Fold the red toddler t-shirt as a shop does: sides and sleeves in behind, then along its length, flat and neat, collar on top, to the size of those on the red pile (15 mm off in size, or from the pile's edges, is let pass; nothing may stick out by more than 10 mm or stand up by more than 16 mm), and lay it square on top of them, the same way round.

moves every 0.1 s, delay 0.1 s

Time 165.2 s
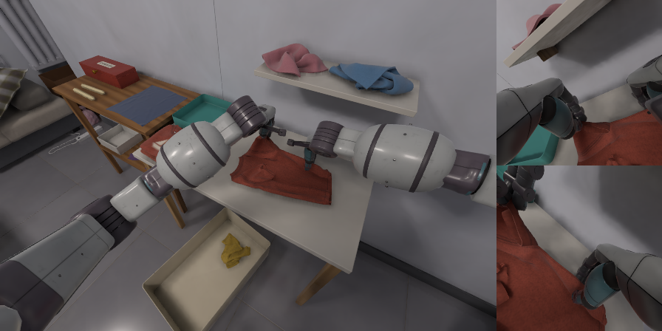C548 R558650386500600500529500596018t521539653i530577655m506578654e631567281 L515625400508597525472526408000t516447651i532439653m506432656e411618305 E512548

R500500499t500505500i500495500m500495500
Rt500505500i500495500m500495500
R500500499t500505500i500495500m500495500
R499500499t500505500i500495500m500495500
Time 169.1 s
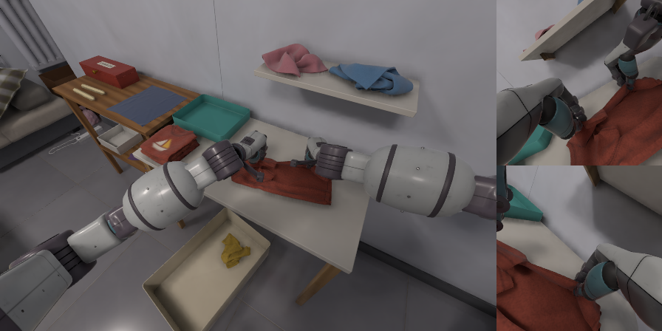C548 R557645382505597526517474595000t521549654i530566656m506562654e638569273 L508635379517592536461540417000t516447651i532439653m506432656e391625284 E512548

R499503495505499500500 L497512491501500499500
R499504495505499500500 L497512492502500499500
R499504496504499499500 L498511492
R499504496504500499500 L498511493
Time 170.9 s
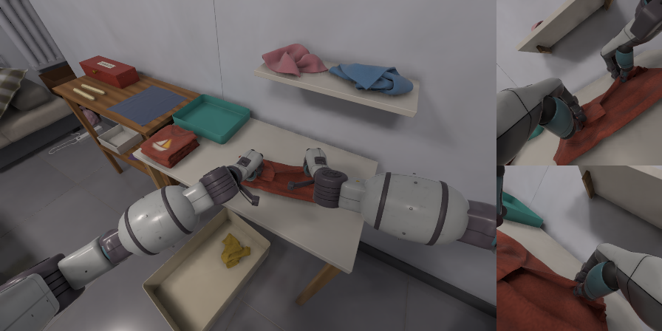C548 R556650378507591541514458590000t521549654i530566656m506562654e639578266 L506647372518591538462542418000t516447651i532439653m506432656e387630273 E512548

R502496505496500500500 L504487508499500501500t509472487
R501498504496500500500 L505487508
R501496505496500501500 L506485510
R501496506495500501500 L507486511499500500500
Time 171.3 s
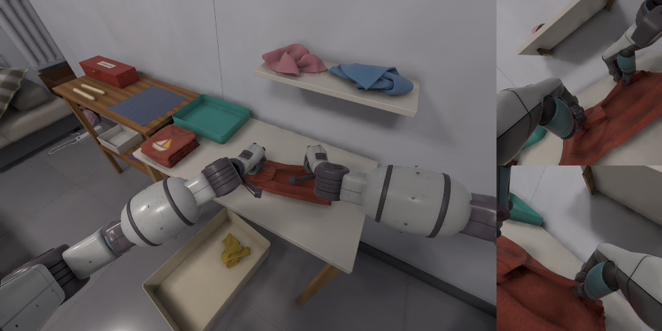C548 R557649379506593537515463592000t521549654i530566656m506562654e639575268 L508642375517591538462541417000t516447650i532439653m506432656e389628278 E512548

R502495506495500501500 L507485512
R502496506495500501500 L506487513499499501500
R502496506496500501500 L506487513498498501500
R502495505496500501500 L507489512
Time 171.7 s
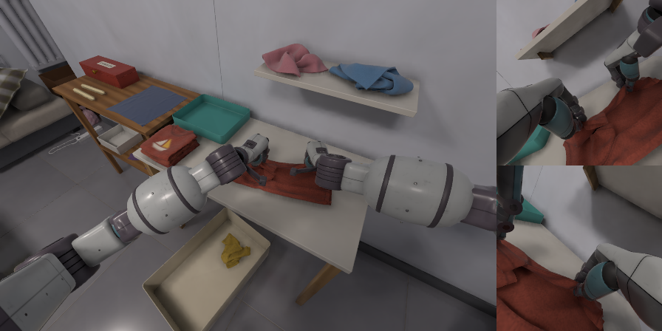C548 R557647381505595530515469594000t521549654i530566656m506562654e639572270 L510636380517592536462540417000t516447650i532439653m506432656e393626284 E512548

R502496504496500501500 L506490511499499500500
R502497504497500500500 L505492509499499501500
R501498503498500500500 L503493508
L502498502500499500500
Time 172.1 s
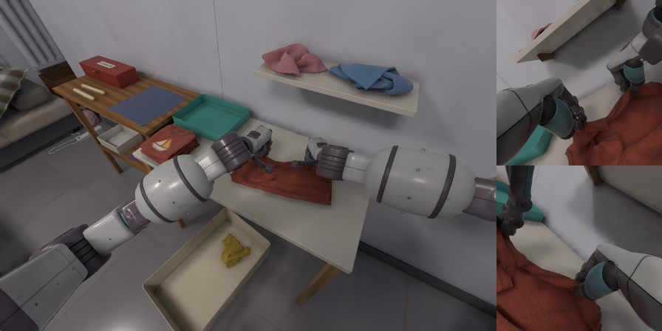C548 R558646383504597525515474595000t521549654i530566656m506562654e638569272 L513632384515593535463538415000t516447650i532439653m506432656e398625289 E512548

R499500498501500500500 L500502497501498499500e499501498
R498501496 L499505492e498503494
R499501495502500500500 L498506491501498500500
R499501496503500499500e501501498 L498507490501498500500
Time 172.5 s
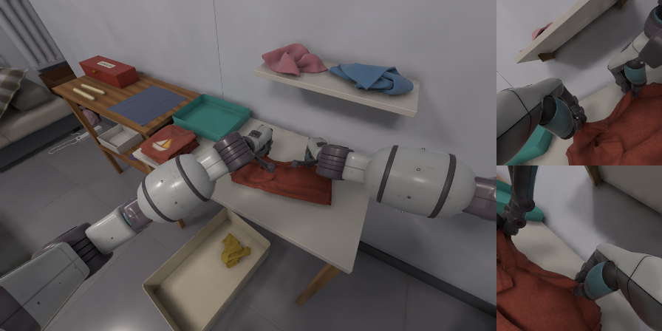C548 R557646383504597525515474595000t521549654i530566656m506562654e638569272 L513633384515592535465538415000t516447650i532439653m506432656e398626289 E512548

R499503496504500499500 L498509490501498500500
R498502496504500499500 L498510490501498500500
R499504495503500500500 L499512489501497499500
R499503495503500500500 L499511489
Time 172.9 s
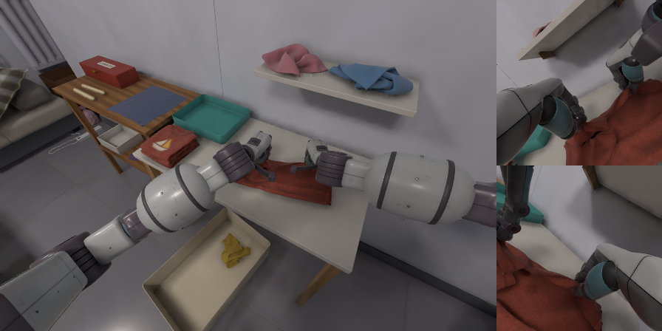C548 R557647381505595530515470594000t521549654i530566656m506562654e639571271 L512636380514592537467539414000t516447650i532439653m506432656e398629284 E512548

R499504495504500499500 L498512490501498500500
R499504497504500499500 L498511491501498500500
R499505497504500499500 L498513491501498500500
R499504497504500500500 L498512492501498500500
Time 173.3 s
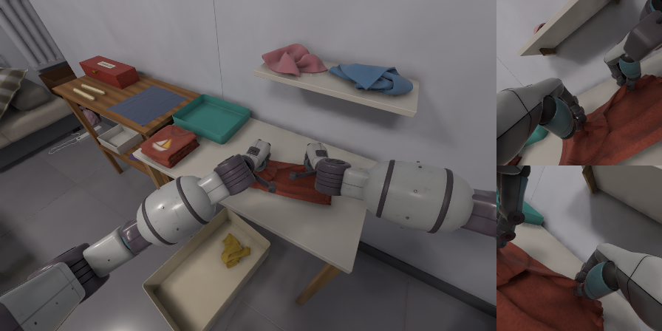C548 R557648380506594535515465592000t521549654i530566656m506562654e639574269 L512641375513591539471541414000t516447650i532439653m506432656e398632279 E512548

R499504497503500500500 L499512493e498504491
R499504498503500499500 L500511494501499500500e498503493
R499505498503500499500 L499511496
L499510496500499500500
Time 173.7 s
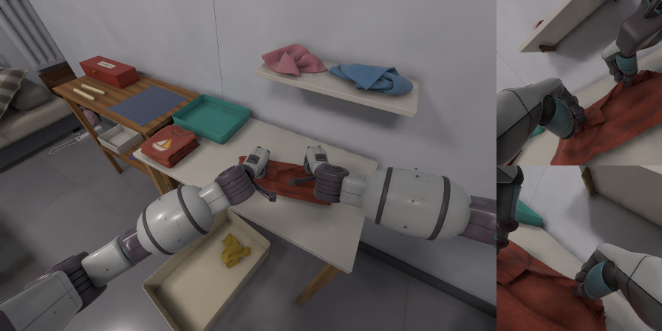C548 R556650379506592539515460591000t521549654i530566656m506562654e639576267 L511646373513591540472542414000t516447650i532439653m506432656e397634275 E512548

R500502499502500500500 L499507497
hold
hold
hold
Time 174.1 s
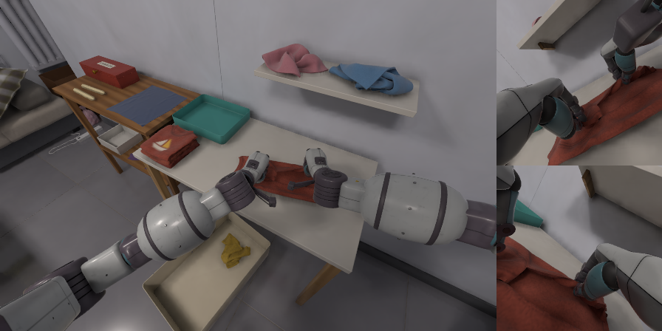C548 R556651378507591542514458589000t521549654i530566656m506562654e639578266 L511649371512591540473542413000t516447650i532439653m506432656e397635272 E512548

hold
L500496503
L500491505
L500487508500501500500
L500486510499502500500
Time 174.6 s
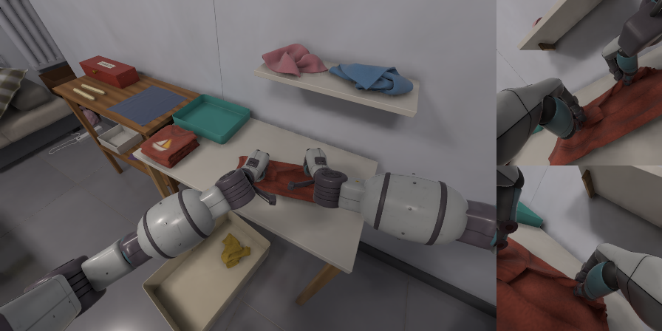C548 R556651378507591542514458589000t521549654i530566656m506562654e639578267 L511647372512591540473542413000t516447650i532439653m506432656e397635274 E512548

L499485513499503500500
L500484515499503500500
L500485516499503500500
L501486517499503501500e499487519
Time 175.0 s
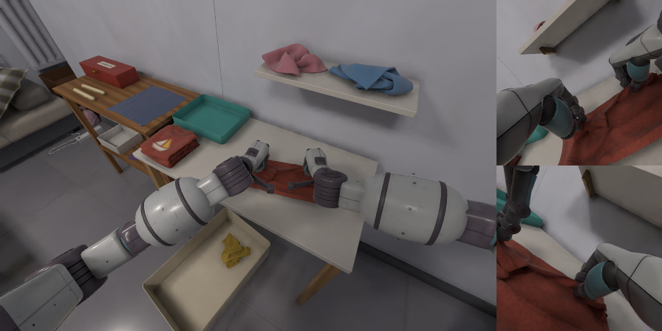C548 R556651378507591542514458589000t521549654i530566656m506562654e639578266 L511640378514591539469541414000t516447650i532439653m506432656e397630281 E512548

L501487518499502501500e500487519
L501487518498502500500
L501490518498502500500
L501492517499502500500
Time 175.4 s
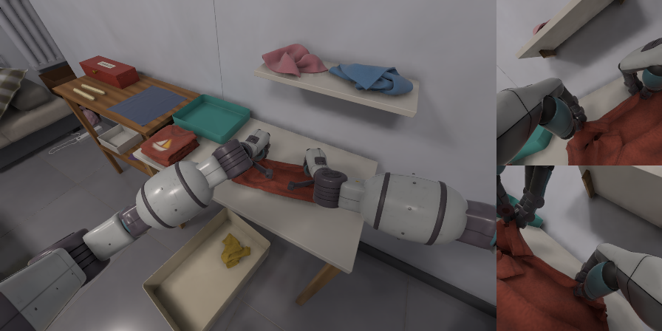C548 R556651378507591542514458589000t521549654i530566656m506562654e639578267 L511635384514592536466539414000t516447650i532439653m506432656e397626287 E512548

L501493515499502500500
L501495511
L500498504500501500500
L499503496
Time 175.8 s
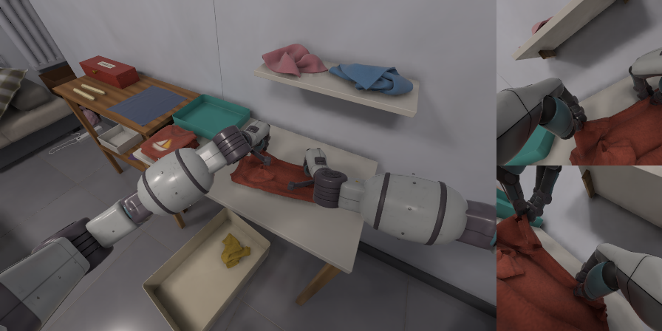C548 R556651378507591542514458589000t521549654i530566656m506562654e639578266 L511633391515593534464537414000t516447650i532439653m506432656e399623292 E512548

R500500500 L498504492501500500500
L497506490
L497507489501499499500
L497508489
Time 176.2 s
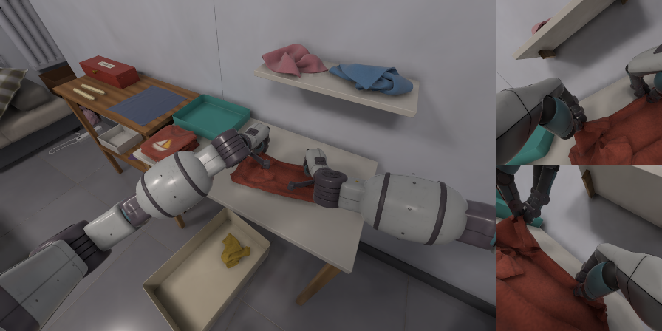C548 R556651378507591542514458589000t521549654i530566656m506562654e639578267 L511634388515592535464538415000t516447650i532439653m506432656e397624290 E512548

L498509489501499500500
L498509489
L498511488501499500500e494505490
L498512489
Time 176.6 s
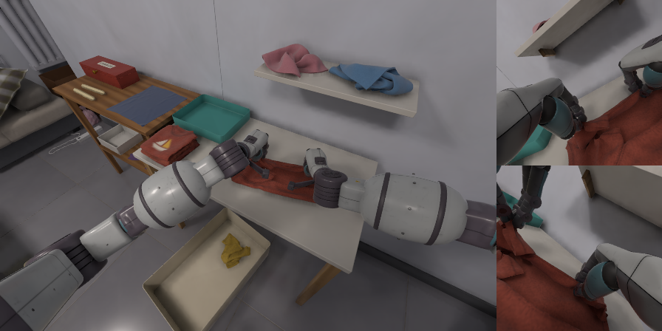C548 R556651378507591542514458589000t521549654i530566656m506562654e639578266 L510638384515592537465539415000t516447650i532439653m506432656e396627285 E512548

L499512490501500499500
L499511491
L499512492501500500500
L499512492501500500500
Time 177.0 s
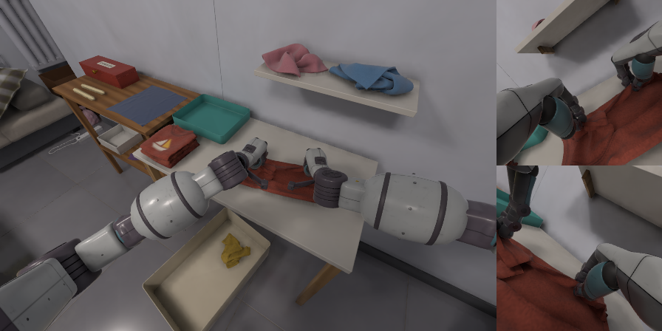C548 R556651378507591542514458589000t521549654i530566656m506562654e639578266 L509642379516591538466541415000t516447650i532439653m506432656e393629280 E512548

L500512493
L499510495
L499509496501500500500
L500508497
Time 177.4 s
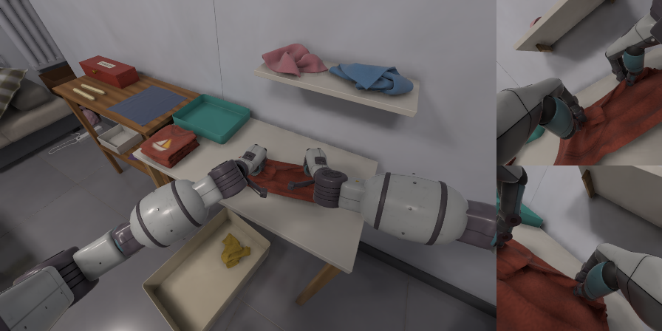C548 R556651378507591542514458589000t521549654i530566656m506562654e639578266 L509647376516591539466542416000t516447650i532439653m506432656e393631277 E512548

hold
hold
hold
hold
Lt508479491i497511494m500511494
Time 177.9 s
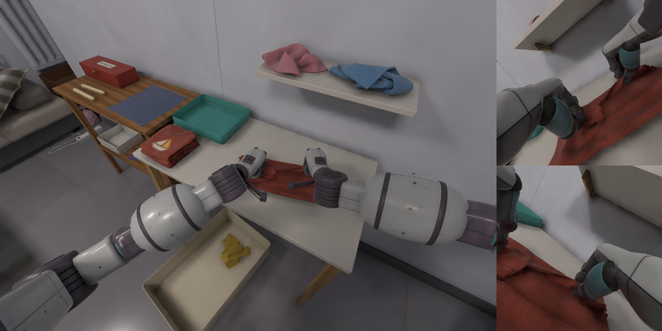C548 R556651378507591542514458589000t521549654i530566656m506562654e639578266 L509649376516591539466542416000t516447650i532439653m506432656e393632275 E512548

Lt506498499i498497499m500500497
Lt506513502i499484501m500491498
Lt506518503i499483502m500490499
Lt506519503i499484501m500491500
Lt501508502i499494501m500496501
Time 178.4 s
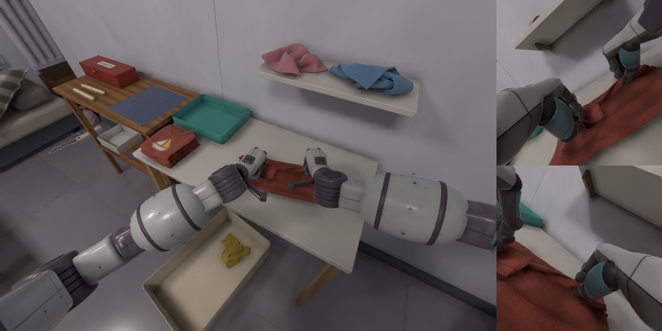C548 R556651378507591542514458589000t521549654i530566656m506562654e639578266 L509649376516591539466542416011t521456652i530426654m506424654e393632275 E512548

Lt500501500i500499500
Li500502500
L500501499499500500500
L499500498498500500500
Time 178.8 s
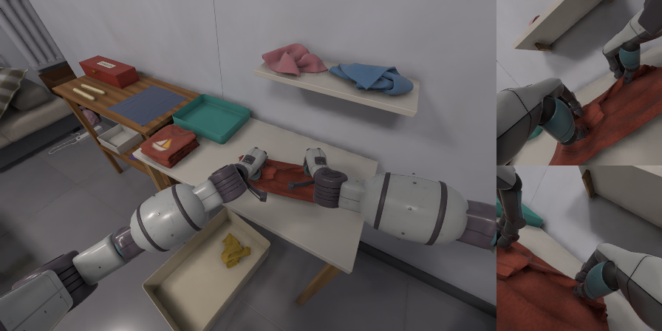C548 R556651378507591542514458589000t521549654i530566656m506562654e639578266 L509649376516591539466542416023t522463653i530420655m506420655e393632275 E512548

L499497499497501501500
L500493499496502502500
L500490500495503503500
L499489500493504503500
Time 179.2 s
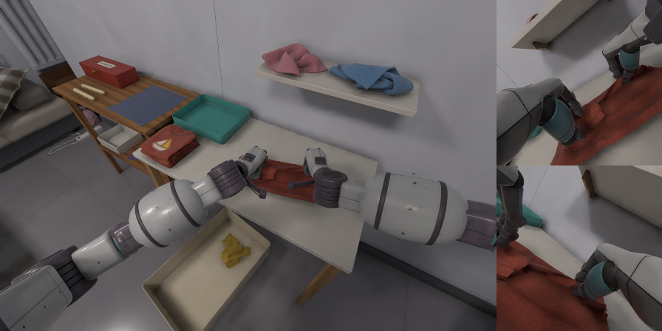C548 R556651378507591542514458589000t521549654i530566656m506562654e639578266 L509647375515593535464538415022t522463653i530421654m506420655e392630277 E512548

L498488500492505503500e493481522
L497487499492506504500
L496487500493508504500
L495488500493510504500
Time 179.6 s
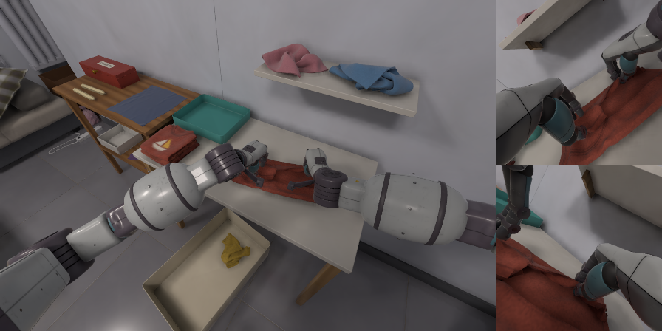C548 R556651378507591542514458589000t521549654i530566656m506562654e639578266 L508642374512596524455527415022t522463653i530421654m506420655e390623285 E512548

L493489501494511504500
L492489501495512503500
L490490502495512503500
L489491503495512503500
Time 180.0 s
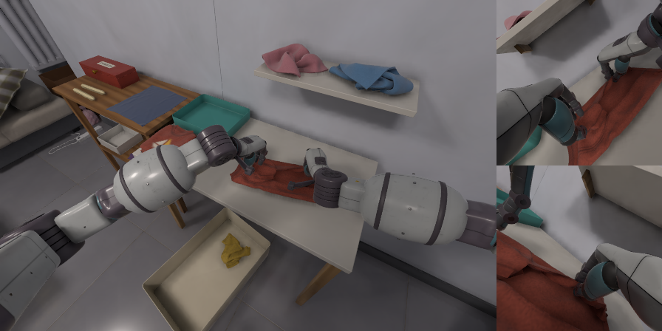C548 R556651378507591542514458589000t521549654i530566656m506562654e639578266 L505638374510598515441518421022t522463653i530421654m506420655e385615292 E512548

L489492504494512503500
L489494504494512503500
L489495504495511504500
L489496504496511504500
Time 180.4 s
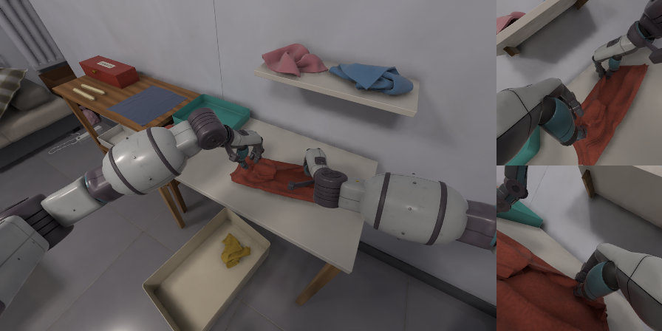C548 R556651378507591542514458589000t521549654i530566656m506562654e639578266 L500635375506600507427509432022t522463653i530421654m506420655e381606297 E512548

L490497504497510503500
L490498504497508503500
L491499503497507503500
L493499503498506502500
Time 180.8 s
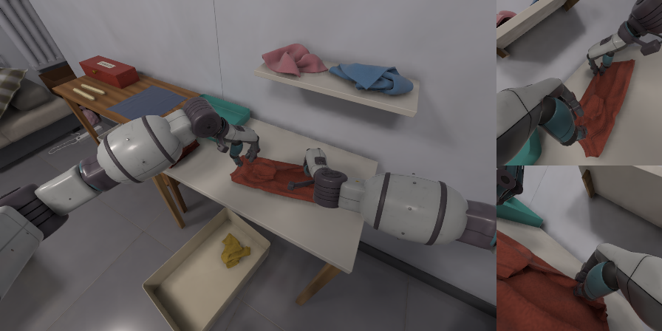C548 R556651378507591542514458589000t521549654i530566656m506562654e639578266 L496634376502600502419502442022t522463653i530421654m506420655e379601300 E512548

L496500502499504501500
hold
hold
L502500503499497501500m500502500
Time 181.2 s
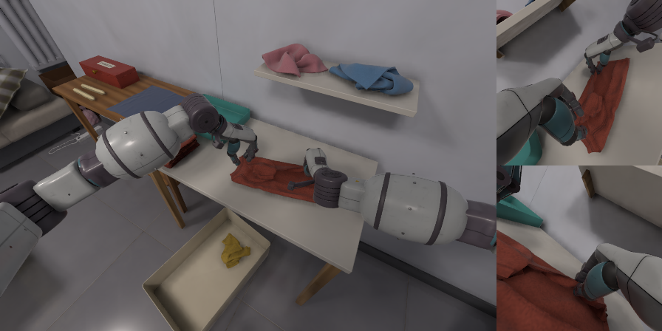C548 R556651378507591542514458589000t521549654i530566656m506562654e639578266 L494634377500600500416500446022t522463653i530421654m506420655e379599302 E512548

L505500506499495501500t500501500m500501500
L508500508498493501500t500495499i500504499m500502499
L508501510498492501500t500500501i500501500m500501500
L509501511498491501500t500499500i500501500m500501500
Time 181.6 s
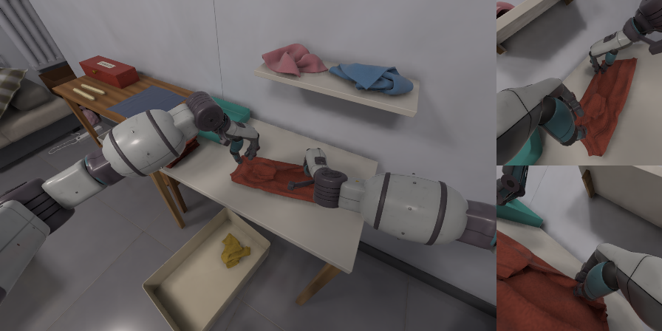C548 R556651378507591542514458589000t521549654i530566656m506562654e639578266 L496634379499600498420498439019t522461653i530423654m506422654e382600303 E512548

L510501511499491501500t500493498i500505499m500504499e514500510
L510501511498490502500t500498500i501500500m500501500
L510502512498489502500t500501501i500499501m500499500
L510504512498488502500
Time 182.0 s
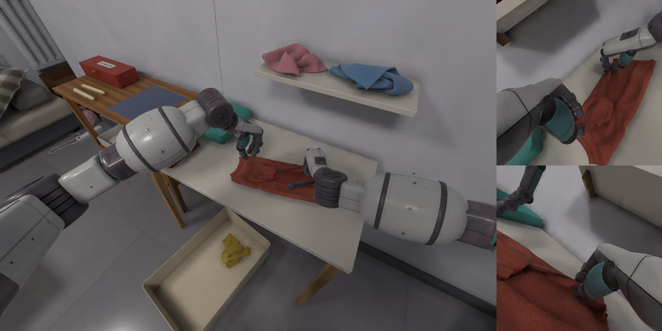C548 R556651378507591542514458589000t521549654i530566656m506562654e639578267 L500634384498600494430494429014t522459652i530425654m506424654e388600307 E512548

L510503511498487502500
L509504510498487502500
L509505510498487502500
L507506509497487502500
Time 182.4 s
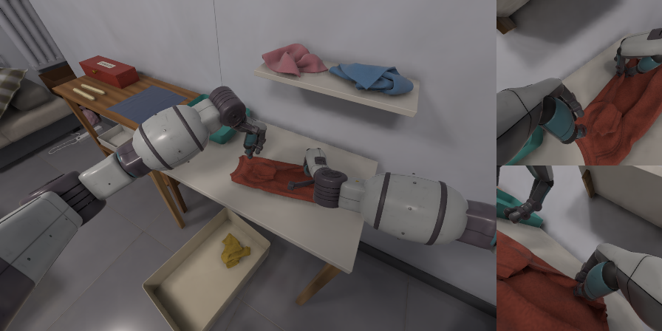C548 R556651378507591542514458589000t521549654i530566656m506562654e639578266 L504636388497599490444490418018t522461653i530423655m506423654e396602311 E512548

L507506508497487502500
L506506507498487502500
L505507506498487502500
L503507504498487502500
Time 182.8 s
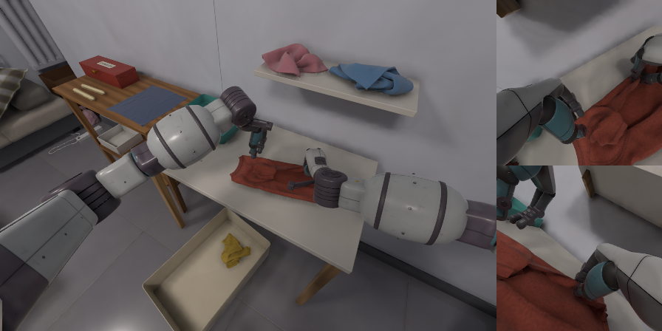C548 R556651378507591542514458589000t521549654i530566656m506562654e639578266 L507639391497599485461485409018t522461653i530423655m506423654e403604313 E512548

L502508503497487502500
L501509502497488502500
L501510502498489502500
L500513501498489502500
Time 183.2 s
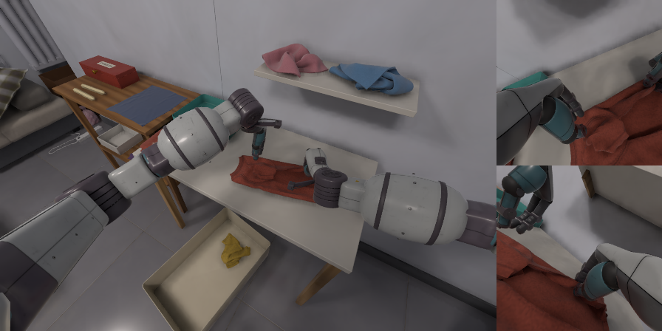C548 R556651378507591542514458589000t521549654i530566656m506562654e639578266 L507642392498598480479480404018t522461653i530423655m506423654e409606314 E512548

L501515500498490502500
L500516500499493502500
L500515500499495501500e503502499
L500514500
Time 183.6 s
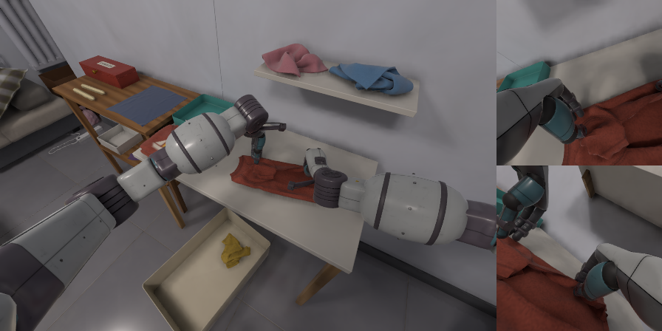C548 R556651378507591542514458589000t521549654i530566656m506562654e639578266 L507649393498597477492477403018t522461653i530423655m506423654e413608314 E512548

L500512500
hold
L500502500
hold
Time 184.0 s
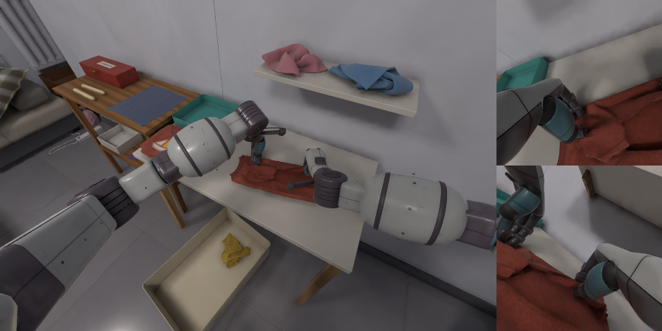C548 R556651378507591542514458589000t521549654i530566656m506562654e639578266 L508653393499597477493476403018t522461653i530423655m506423654e413609313 E512548

hold
L500501500
L500502500
hold
Li500500499
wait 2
L500502500
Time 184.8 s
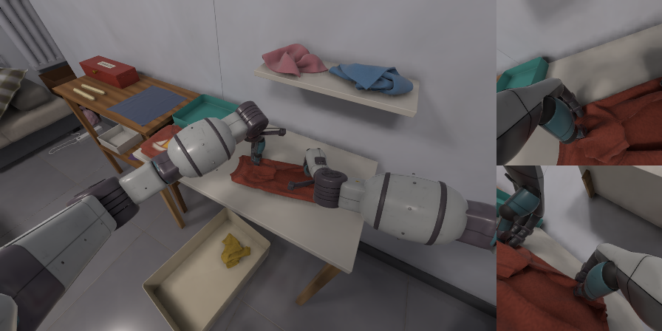C548 R556651378507591542514458589000t521549654i530566656m506562654e639578267 L508653393499597477493477403018t522461654i530423654m506423654e413609313 E512548

hold
L500502500i500499501
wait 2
Lm500500501
Lt500501500i500497501m500498501
L499502496503500500500t500505500i501493501m500494501
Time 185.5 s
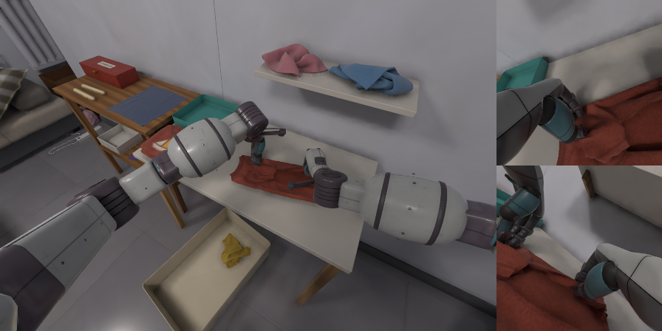C548 R556651378507591542514458589000t521549654i530566656m506562654e639578267 L508653393499597477493477403018t522461654i530424654m506423654e413609313 E512548

L499501492506500500500t500508499i501488500m500489500
L499501490506500500500t500510500i501484500m500485500
L500502491504500500500t500509500i500484500m500485500
L500502495502500500500i500487500m500489500
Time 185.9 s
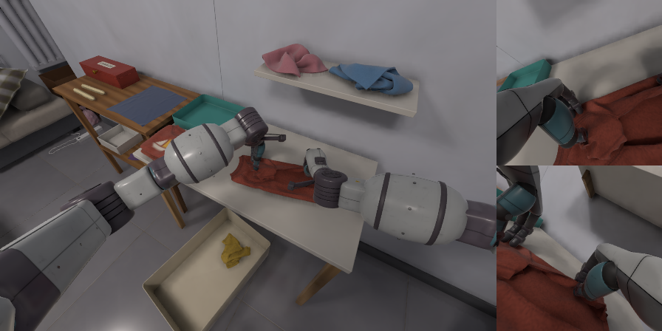C548 R556651378507591542514458589000t521549654i530566656m506562654e639578267 L507653390499599484493484402038t521470653i531412654m506411654e410611311 E512548

Li499491500
Li499495500
Lt500497500i500496500m500496500
Lt501490499i500503500m500501500
L500502499500500500500t501490498i500505500m500502500
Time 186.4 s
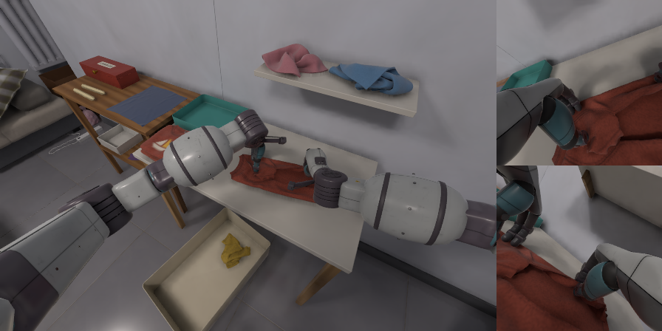C548 R556651379507591542514458589000t521549654i530566656m506562654e639578267 L507653389499599485493485401049t521473653i530404654m506403654e409612310 E512548

L500502496501500500500t500500499i500501500m500500501
L499502493502500500500t499515501i500494501m500495501
L499502491502500500500t499522501i500490500m500492500
L499502491i500491500m500493500
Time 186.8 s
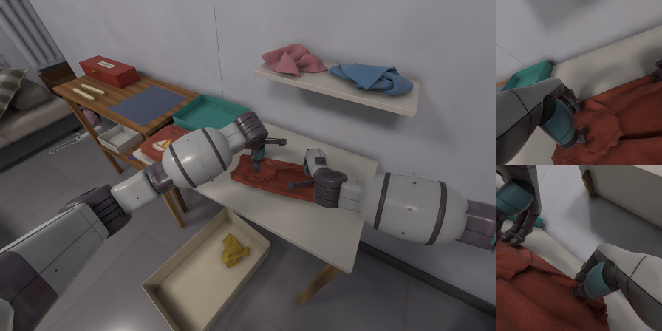C548 R556651378507591542514458589000t521549654i530566656m506562654e639578266 L507653388499599487493487401046t522470652i530405654m506403654e408612309 E512548

Lt500512500i500493500m500495500
L500502498500500500500t500505500i500495500m500497500
L500502500t500501500
hold
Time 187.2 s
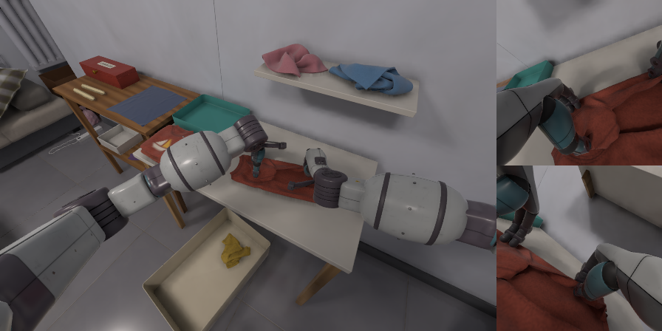C548 R556651378507591542514458589000t521549654i530566656m506562654e639578267 L507653386499599489493489401072t521488653i530396654m506396654e407613307 E512548

hold
L500502497t500501500m500498500
L499502493500500500500t500504500i500494500m500494500
L499502491501500500500t500508500i500490500m500490500
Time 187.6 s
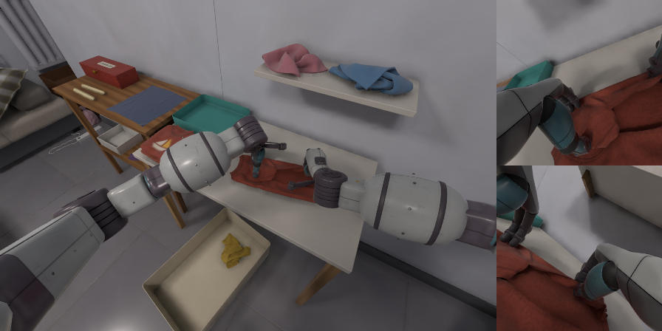C548 R556651378507591542514458589000t521549654i530566656m506562654e639578267 L507653385500599490493490401074t521488653i530394654m506394654e407613307 E512548

L499502492t500510500i500487500m500487500
L500502495t500509500i500488499m499488500
Li500491499
L500502500
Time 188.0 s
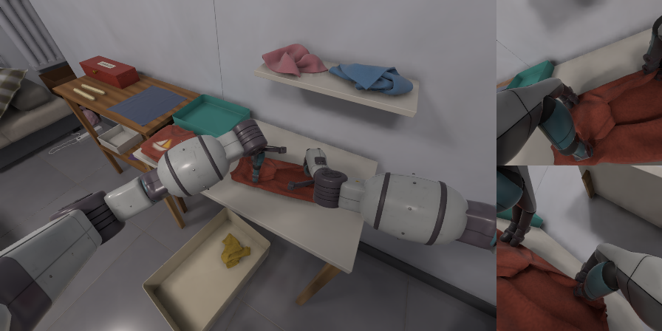C548 R556651379507591542514458589000t521549654i530566656m506562654e639578267 L507653383500600491493491401099t521499653i530379654m506380654e405614306 E512548

Li500499500m500498501
Li500502501
Li500504501m500500501
Rt504536484i499475489m501491495 Li500505501m500501501
Rt503519492i499490495m500500498 Li500505500
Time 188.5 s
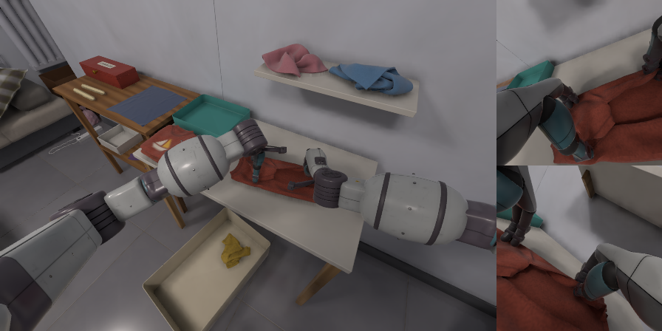C548 R556651379507591542514458589000t521549654i530566656m506562654e639578267 L507653383500600491493491401101t521501653i530379654m505380654e405614306 E512548

Rt501499497i500505499m500510500 Li500504500m501502500
Rt501491499i501508499m500512501 Li500503500
Rt501489500i501508499m501511502 Li500502500m500502500
Rm500506501 Li500502500m500503500
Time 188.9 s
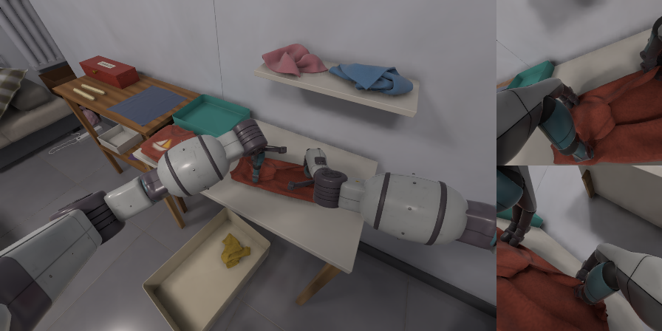C548 R556651378507591542514458589002t521548652i529571655m506571654e639578267 L507653383499600491493491401098t521501653i530384654m506381654e405614306 E512548

Rt500497500i500502500m500501500
hold
R500500500498500500500t500501500i500499500 Lm500502500
R499499499495501501500e499492506
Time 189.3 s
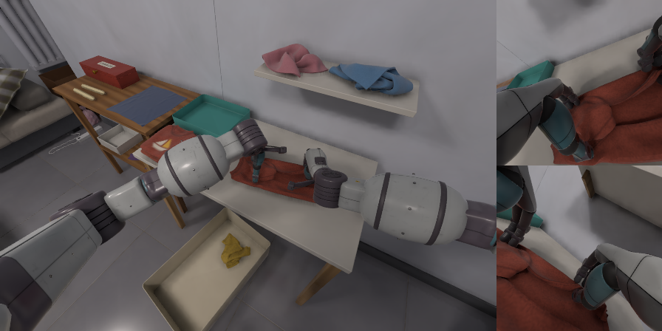C548 R556651378507591542514458589015t522540653i530576655m506576655e639578267 L507653383500600491493491401096t521501653i530385654m506383654e405614306 E512548

R499499499492502502500
R499499498491503502500 Li500500501m500502501
R500500498491503501500
R500499498492502501500 Li500499500
